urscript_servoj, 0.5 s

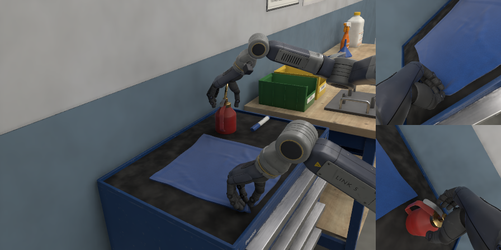R joints 85 74 -66 79 57 -73 3, 465 -599 110, -5 -13 -99, 94 -34 -1, 65, tips 15 6 124, 21 86 125, 4 87 126, -13 87 122, -27 86 110. L joints -35 45 -4 71 8 -78 -8, 512 -166 16, 0 0 -100, -68 74 0, 0, tips 15 -39 123, 21 -55 125, 4 -54 125, -12 -50 122, -28 -52 109. Torso joints 645. Camera 707 439 515, -9 -91 -41, -99 13 -6
servoj([1.4894, 1.2846, -1.1485, 1.3797, 0.9988, -1.2800, 0.0548]) # right
rq_move(82) # right
set_thumb([0.015, 0.006, 0.124]) # right
set_index([0.021, 0.086, 0.125]) # right
set_middle([0.004, 0.087, 0.126]) # right
set_ring([-0.013, 0.087, 0.122]) # right
set_little([-0.027, 0.086, 0.110]) # right
servoj([-0.6161, 0.7787, -0.0623, 1.2336, 0.1424, -1.3661, -0.1344]) # left
rq_move(254) # left
set_thumb([0.015, -0.039, 0.123]) # left
set_index([0.021, -0.055, 0.125]) # left
set_middle([0.004, -0.054, 0.125]) # left
set_ring([-0.012, -0.050, 0.122]) # left
set_little([-0.028, -0.052, 0.109]) # left
set_torso([0.645])

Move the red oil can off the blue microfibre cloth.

servoj([1.4679, 1.3643, -1.0843, 1.3775, 1.0468, -1.3664, 0.0625]) # right
set_thumb([0.015, 0.006, 0.125]) # right
set_little([-0.028, 0.089, 0.109]) # right
servoj([-0.6157, 0.7772, -0.0624, 1.2318, 0.1416, -1.3669, -0.1348]) # left
set_thumb([0.016, -0.046, 0.121]) # left
set_index([0.021, -0.049, 0.123]) # left
set_middle([0.004, -0.053, 0.124]) # left
set_ring([-0.012, -0.049, 0.122]) # left
set_little([-0.028, -0.051, 0.109]) # left
